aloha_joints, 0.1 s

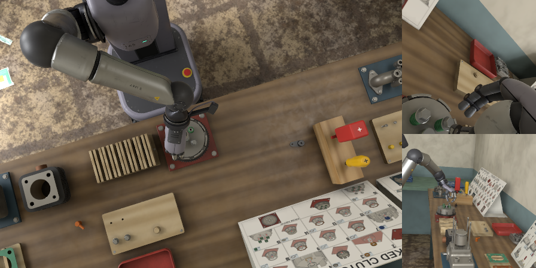R joints 154 3 49 106 -66 -64 105, 455 33 140, 0 0 -100, 88 -47 -1, 20, tips 13 23 104, 20 55 105, 5 56 105, -8 34 55. Torso joints 621. Base. Camera 548 61 1122, -11 3 -99, 31 95 0
[2.682, 0.055, 0.852, 1.846, -1.155, -1.126, 1.839, 0.24, 0.013, 0.023, 0.104, 0.020, 0.055, 0.105, 0.005, 0.056, 0.105, -0.008, 0.034, 0.055, 0.621, 0.000, 0.000, 0.000]

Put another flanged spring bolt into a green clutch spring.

[2.649, 0.276, 0.876, 1.988, -1.345, -0.888, 1.453, 0.24, 0.013, 0.023, 0.104, 0.020, 0.055, 0.105, 0.005, 0.056, 0.105, -0.008, 0.034, 0.055, 0.621, 0.000, 0.000, 0.000]
